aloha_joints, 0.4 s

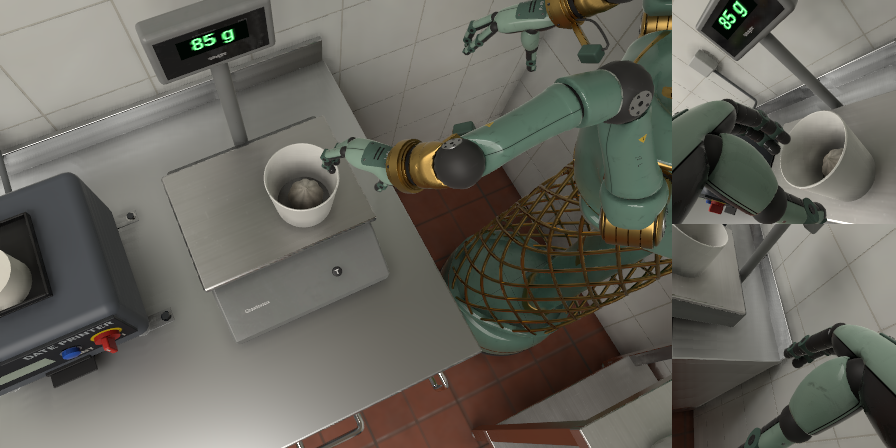R joints 155 9 79 95 117 82 -99, 328 19 307, 0 0 -100, 100 0 0, 81, tips 13 -10 103, 18 89 104, 3 90 105. L joints 151 -15 -51 90 -106 59 111, 468 273 284, 15 -1 -99, -98 9 -15, 58, tips 13 -4 105, 18 -75 105, 3 -74 105. Torso joints 705. Camera 389 612 990, 11 -34 -93, -94 -35 2
[2.631, -0.264, -0.886, 1.564, -1.844, 1.035, 1.944, 0.72, 0.013, -0.004, 0.105, 0.018, -0.075, 0.105, 0.003, -0.074, 0.105, 2.697, 0.158, 1.375, 1.657, 2.036, 1.431, -1.725, 1.00, 0.013, -0.010, 0.103, 0.018, 0.089, 0.104, 0.003, 0.090, 0.105, 0.705]

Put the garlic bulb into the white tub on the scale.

done
